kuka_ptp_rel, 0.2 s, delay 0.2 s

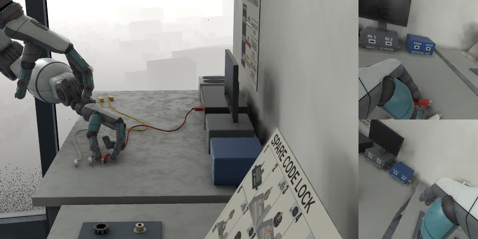R joints 19 80 -16 121 57 -61 39, 563 -449 271, 0 0 -100, 100 0 0, 119, tips 21 -14 152, 30 130 154, 6 130 155. L joints 37 19 -59 90 21 -36 76, 636 -186 18, -2 -71 -71, -100 3 0, 9, tips 22 -38 153, 23 -79 155, 9 -55 93. Torso joints 566. Base. Camera 808 -1551 556, 2 95 -31, 100 -3 -1

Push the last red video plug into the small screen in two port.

R: PTP_REL {A1 -0.06, A2 0.09, A3 0.05, A4 0.07, A5 0.00, A6 0.05, A7 0.08}
L: PTP_REL {A1 -0.01, A2 0.03, A3 0.02, A4 0.08, A5 -0.03, A6 -0.03, A7 0.02}
L: GRIP(6.8)
L: SET_thumb({thumb_x 0.2, thumb_y -2.8, thumb_z -0.1})
L: SET_index({index_x 0.0, index_y 2.5, index_z 0.0})
